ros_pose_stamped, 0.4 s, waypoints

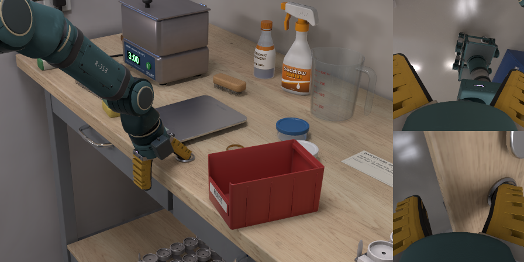R 672 103 889, 36 1 -93, 93 1 36, 73. L 484 256 1248, 0 0 -100, 0 -100 0, 87. Camera 78 -866 1551, 51 73 -45, 82 -57 0
right_pose: {position: {x: 0.6718, y: 0.1026, z: 0.8891}, orientation: {x: 0.692, y: 0.698, z: 0.133, w: 0.128}}
right_gripper: {position: 0.0727}
left_pose: {position: {x: 0.4842, y: 0.2562, z: 1.2482}, orientation: {x: -1.000, y: 0.000, z: 0.000, w: 0.000}}
left_gripper: {position: 0.0870}

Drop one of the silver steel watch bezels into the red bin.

right_pose: {position: {x: 0.6275, y: 0.1019, z: 0.8872}, orientation: {x: 0.692, y: 0.699, z: 0.129, w: 0.127}}
right_gripper: {position: 0.0705}
left_pose: {position: {x: 0.4839, y: 0.2562, z: 1.2484}, orientation: {x: -1.000, y: 0.000, z: 0.000, w: 0.000}}
